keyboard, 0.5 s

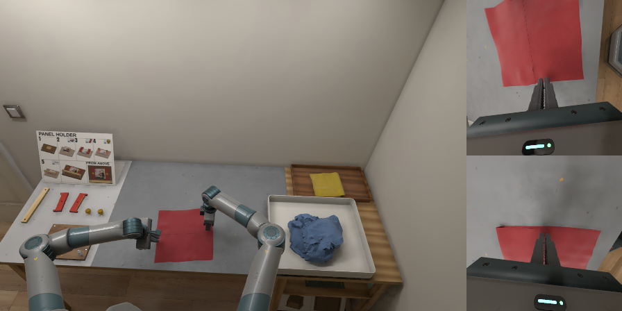R -105 1316 821, -11 99 1, -2 1 -100, 4. L -346 1299 744, 15 93 34, 6 34 -94, 4. Base. Camera 1349, 1 70 71, 100 -2 0

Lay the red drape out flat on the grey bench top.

R> d3 f2 s62 q3 l1 z3 L> d12 f7 s27 k12 j3 z3
